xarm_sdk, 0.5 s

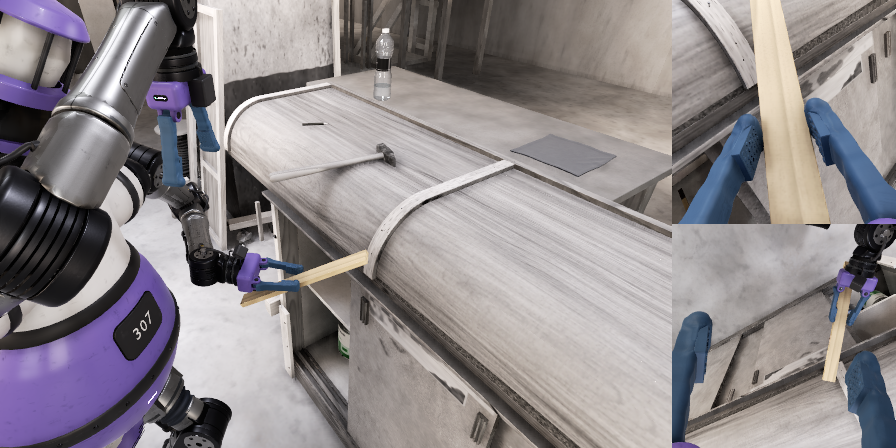R 303 55 817, 0 0 -100, 0 100 0, 100. L 385 241 444, 100 8 -6, 7 -100 -6, 33. Camera 617 -469 1091, -16 81 -56, 98 19 0
right.set_servo_cartesian([303.2, 54.8, 816.6, -180.0, 0.0, -180.0])
right.set_gripper_position(850)
left.set_servo_cartesian([384.7, 240.8, 444.3, -134.5, -85.0, -41.2])
left.set_gripper_position(276)

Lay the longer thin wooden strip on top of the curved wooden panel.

right.set_servo_cartesian([303.3, 54.7, 816.7, -180.0, 0.0, -180.0])
left.set_servo_cartesian([478.7, 232.8, 516.0, -188.4, -86.1, 16.3])
left.set_gripper_position(2)
